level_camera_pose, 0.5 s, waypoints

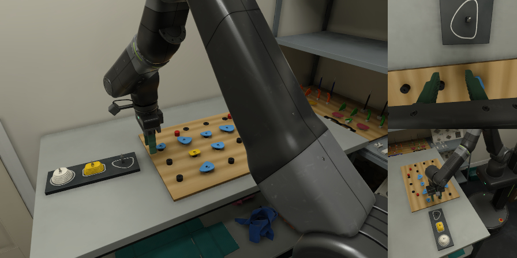R -144 444 634, -1 100 0, -42 0 91, 42. Base. Camera 519, -1 52 85, 100 2 0
R464611409499600500458500591042 B500500500

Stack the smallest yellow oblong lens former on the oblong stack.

R495614415500600501456500590042
